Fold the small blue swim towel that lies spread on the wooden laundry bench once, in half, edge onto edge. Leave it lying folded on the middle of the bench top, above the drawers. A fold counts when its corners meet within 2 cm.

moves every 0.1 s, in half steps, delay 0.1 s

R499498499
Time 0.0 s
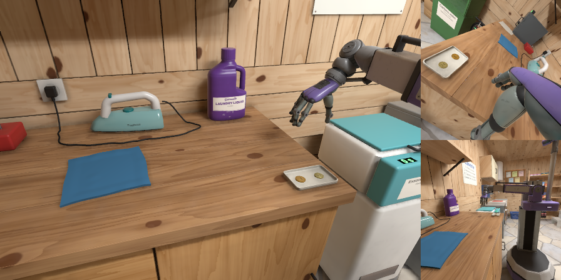C529 R583583431500600500404500473093t515490622i521603619m504605623r487605619l472601598e615534417

R472498488500506500500t500504500i500497501m500496500r500496500l500498501
R431498471501516501500t500507500i500494502m500493500r500493500l500495503
R401500459501522501500t500510500i500491503m500490500r500490500l500493504
R391500455501524501500t500511500i500490503m500489500r500490500l500494503
R388498455500524503500t500511500i500489502m500489500r500489500l501493503
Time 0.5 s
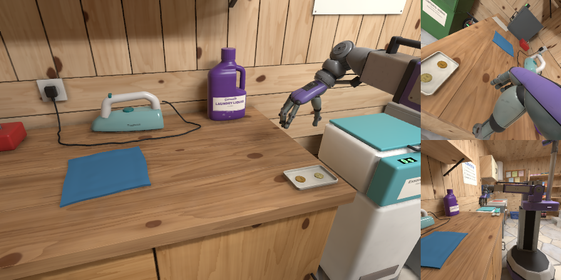C529 R569583425500600500401500483083t515498622i521596621m504597623r488597620l472596601e606534411

R388498455501524504500t500511500i500489501m500489500r500489500l501492503
R388498455501524504500t500510500i500489501m500489500r500489500l501491503
R389500456500522503500t500507500i500490500m500488500r500489500l500490503
R389500456500520503500t500506500m500489500r500489500l500491502
R388500455501518504500t500505500i500497500m500495500r500496500l500491502
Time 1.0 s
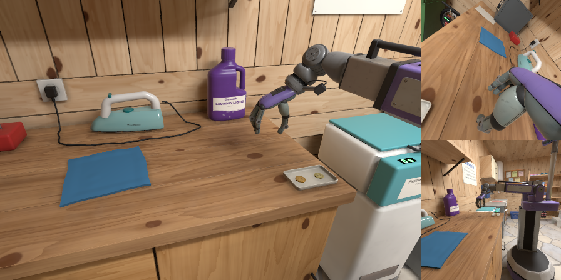C529 R542583415499600500400499503052t515513622i521580623m504579623r488580620l472583606e586535397

R388498455503518503500t500506500i500496500m500496500r500496500l500498501
R388500455501518501500i500499500m500499500l500499500
R389500456500518503500t501506498i500493499m500495499l500498500
R389500456500516503500t500497500i500498500m500499500l500498500
R389500456501516504500t500499500i500498500l500498500
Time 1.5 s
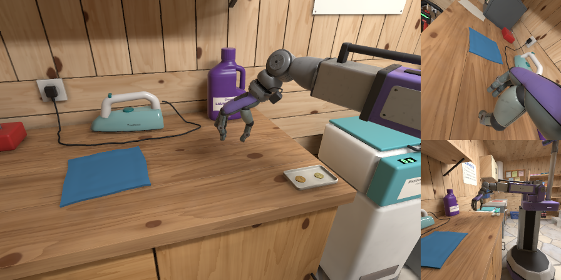C529 R514583404498600501402498518037t516521621i521574623m504573623r488575620l472577607e563535385

R389500456500514503500t500501500m500501500
R389500456500514503500t501518496i500493499m500496499
R388502457501512501500t500501500i499500500m500501500
R389504456501512501500t500503500i500499500m500499500
R389504456500510503500t499493502i500504501m500502501
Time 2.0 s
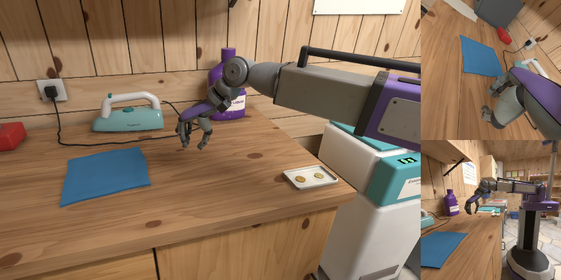C529 R486584394498600501405497530030t516527621i521571623m504572622r488574620l472576607e539536375

R398508459500510503500m500501500
R403516462500508503500
R415520465500506500500
R423520468501504501500
R445514477501504501500
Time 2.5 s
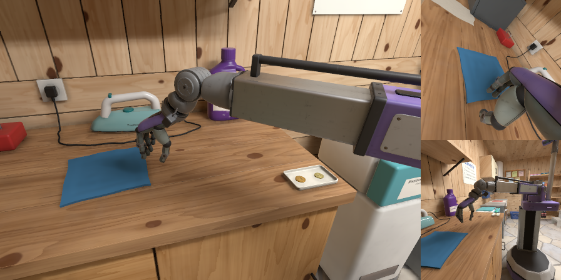C529 R462587384498600501407497537037t515522622i521574623m504573623r488574620l472576607e515538366

R475506488
R494500497
hold
hold
hold
hold
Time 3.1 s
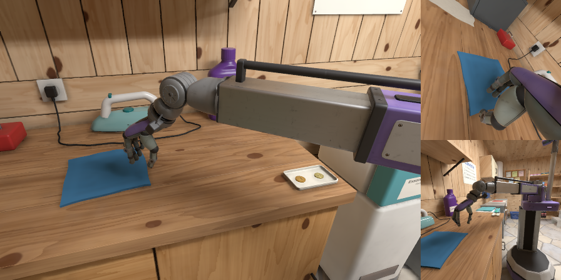C529 R456589382497600502408496538037t515522622i521574623m504573623r488574620l472576607e508540363

R503496500
hold
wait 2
R494516503
R487536504500498500500
R484548507
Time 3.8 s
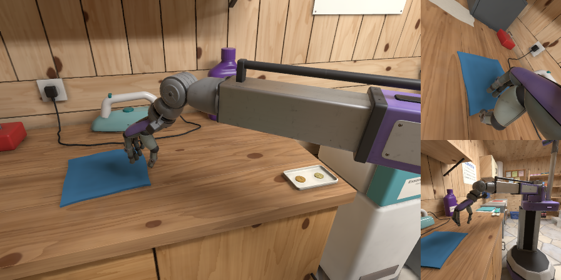C529 R456590382497600502408496538037t515522622i521574623m504573623r488574620l472576607e508541364

R484548507
R489548505
R494546503
R499542501
R500530500
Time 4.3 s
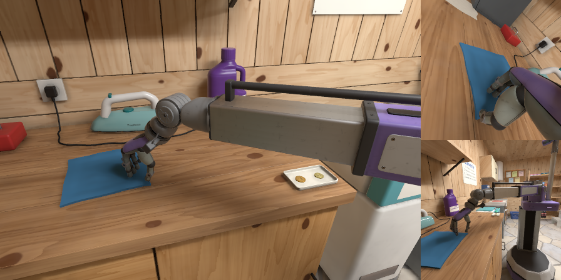C529 R453602384497600502407497537037t515522622i521574623m504573623r488574620l472576607e504552365

R503520500
hold
Ri500499499
hold
hold
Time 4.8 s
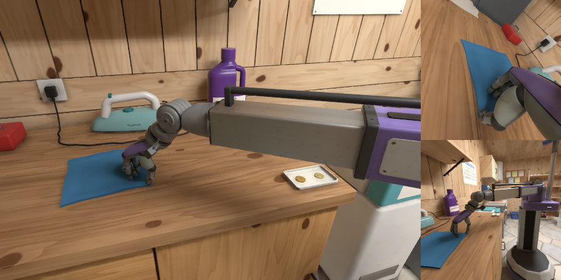C529 R453604384497600502407497537037t515522621i521574623m504574623r488574620l472576607e504554366

R500510500t500501501i500496500m500497500r500495500l500491501
R500502500t500502501i500497500m500496500r500494500l500489501
Rr500494500
Rt500503500i500497500m500496500r500494500
Rt500504500m500496500r500494500l500497500
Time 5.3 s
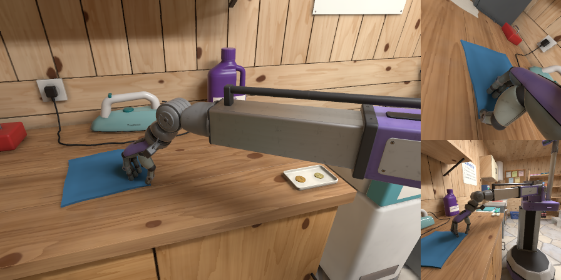C529 R453604384497600502407497537033t515523622i521571623m504571623r488568620l472565608e504553365

R500504500m500496500r500494500l500494500
Rt500504500i500497500m500495500r500494500l500492499
Rt500505500i500497500m500495500r500494500l500492499
Ri500497500m500495500r500494500l500494499
Rt500505500i500497500m500495500r500494500l500498500
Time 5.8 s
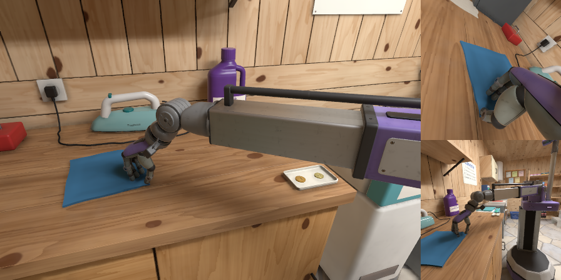C529 R453604384497600502407497537025t515526622i521567623m504565623r488559620l472556607e504553365

Rt501505500i500497500m500495500r500494500
Rt501505500i500497500m500494500r500494500l501499500
Rt501506500i500497500m500494500r500494499l501496499
Rt500506500i500497500m500494500r500495499l500495499
Rt500506500i500497500m500494500
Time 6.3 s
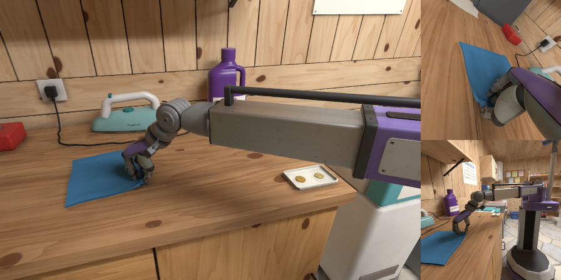C529 R453604384497600502407497537014t515531622i521562623m504558623r487550620l473553607e504553365

Rt500506500i500497499m500494499
Rt500506500i500496499m500493499
Rt500506500m500494499
R500502500t500506500i500501501m500494500
R488488508499500501500t500502499m500498499
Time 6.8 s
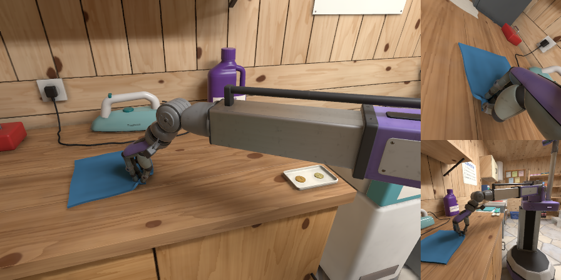C529 R453604384497600502407496537002t515537623i521557622m504552624r487548619l472550606e504553365

R470470518
R454458524498502504500i500498500
R447454523i500496499
R443462516500498508500i500496499
R439468508500492511500i500496499
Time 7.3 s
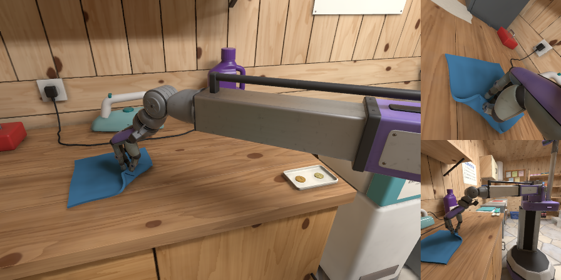C529 R443596388495600501408495538002t515537622i521557622m503552623r487548619l472550606e497548369

R439476500501482516500
R445482494505474517500
R454486489507468519500i500497499
R461488485507464516500i500496499
R471490484507462516500
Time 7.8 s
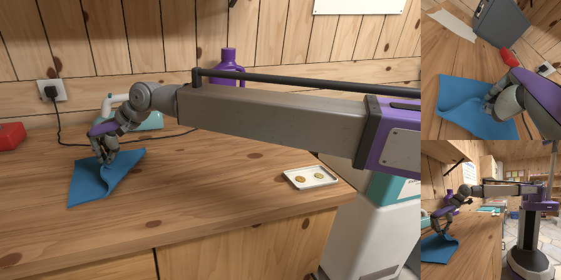C529 R428591388482598501403482519000t515537622i521553621m503552623r487548619l472550606e488546374

R478490482508462514500
R482492481508464514500i500496499
R482494478510464513500t501513495i500495498m501495498
R484496474511466517500t503528487i499487495m501491496
R485498470511468520500t506539475i498480490m502487493
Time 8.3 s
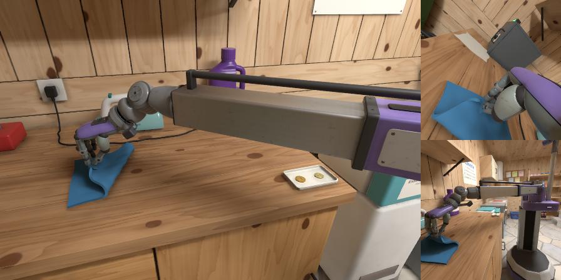C529 R422590383471596502405471486000t515538622i522551620m504551623r487548619l472550606e485548378

R488502467511470520500t506538476m502485493
R490504463512470522500
R490506457514470520500t507534478i497481490
R493508452515468516500t507534477i498479489m504484491
R497514448515470510500t507534477m504484491
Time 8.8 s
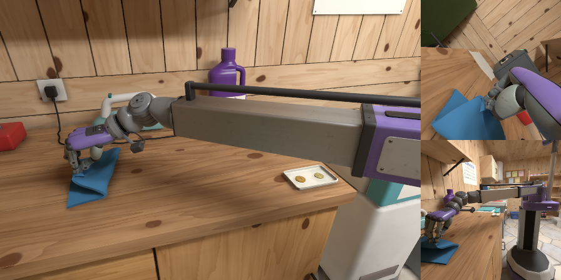C529 R418591374454589502419459458000t514545620i522550620m502552625r487548619l472550606e485554377

R503520448514472503500t507534477i497479489
R510524455511478497500
R512526466507484493500
R510516479504490493500t507534477
hold
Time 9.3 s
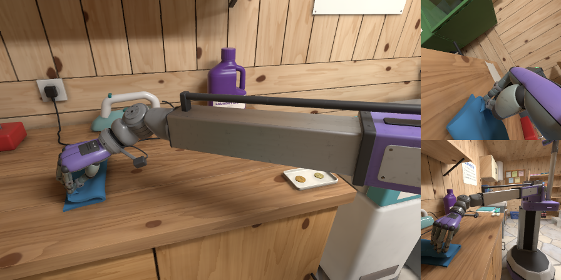C529 R419597363454589502429464439000t514546620i522550620m502552625r487548619l472550606e483559372

R503498497
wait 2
Rt506531480i497482491m503486493r500502501l500502500
Rt503509495i500501500m501505499r498517504l497513502
Rt501475503i501528504m499530500r498536503l497534500
Rt500456502i501540502m500539499r499542500l500537497
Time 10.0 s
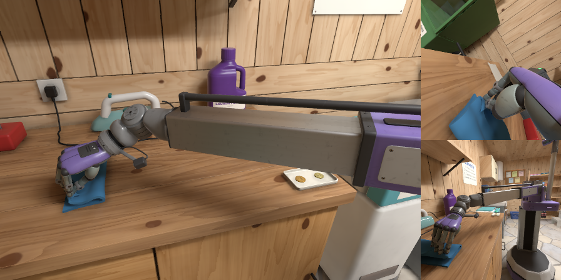C529 R419597362455589502429465438000t515546620i523554621m503555625r486557622l470557608e482559371

Rt500453503i499536501m502532499r501530497
Ri498522498r502514497
Rt500489498m502508498r502506498l502508497
Rr501503499
hold
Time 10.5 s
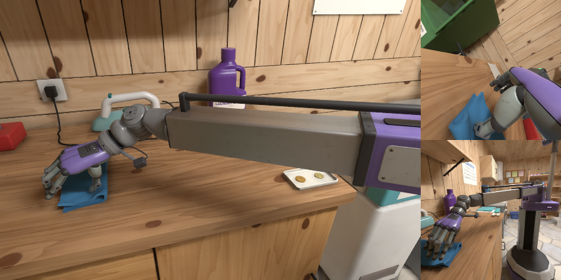C529 R419597362455589502429465438079t515500622i521594622m504593623r488594620l472592603e482559371

hold
R501496499
hold
hold
R503496500
hold
R503496500
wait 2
R503486500
R503462500
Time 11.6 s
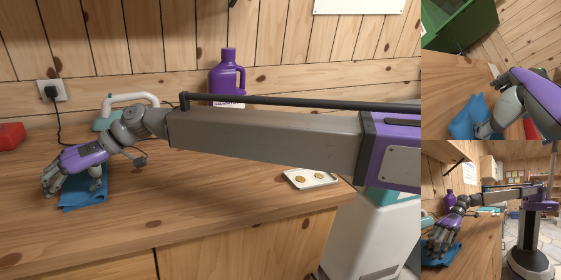C529 R419597362455589502429465438080t515500622i521594622m504595623r488595619l472594602e482558371

R507442499
R514434495
R527434491499500499500
R543436487499500496500
R558440483500500492500
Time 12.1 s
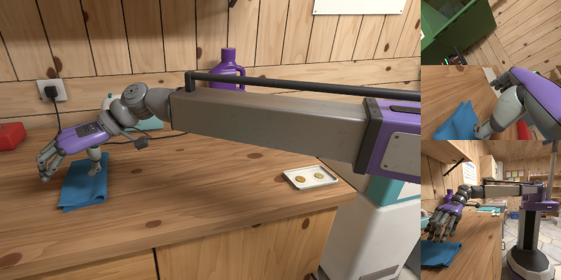C529 R423583361455589502429466438080t515500622i521594622m504595623r488595619l472594602e485547370

R574446479499500490500
R585452477499500490500
R593460476500500489500
R595466473500500489500
R594472474499500487500
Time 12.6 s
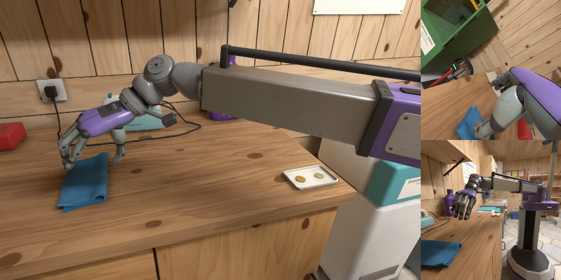C529 R442571356463593502426472439080t515500622i521594622m504595623r488595619l472594602e500534365

R594476474499500487500
R594482474499498487500
R580490477499498490500
R546494487499500493500
R516498496
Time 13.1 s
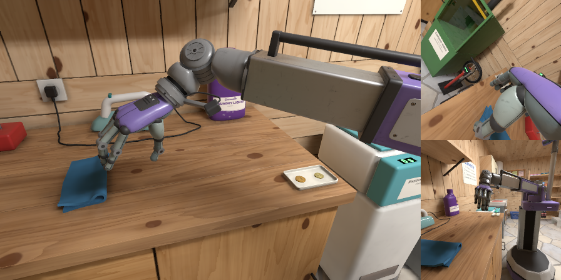C529 R464567349471596501424478439080t515500622i521594622m504595623r488595619l472594602e519527358

hold
hold
hold
hold
hold
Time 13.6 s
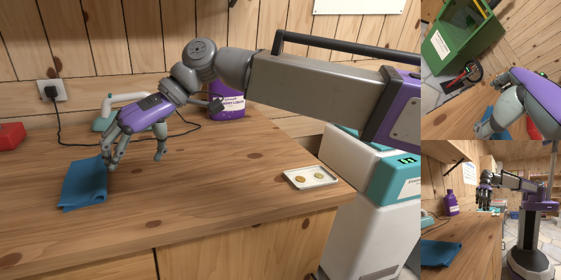C529 R465567349472596501424479439080t515500622i521594622m504595623r488595619l472594602e520527358

hold
hold
hold
hold
hold
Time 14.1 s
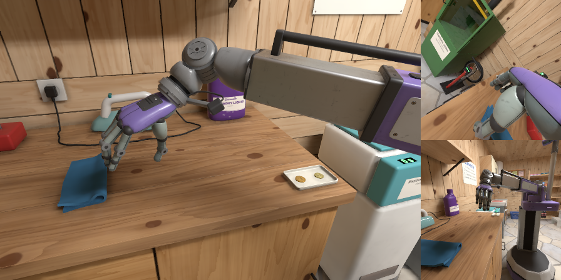C529 R465567349472596501424479439080t515500622i521594622m504595623r488595619l472594602e520527358

done
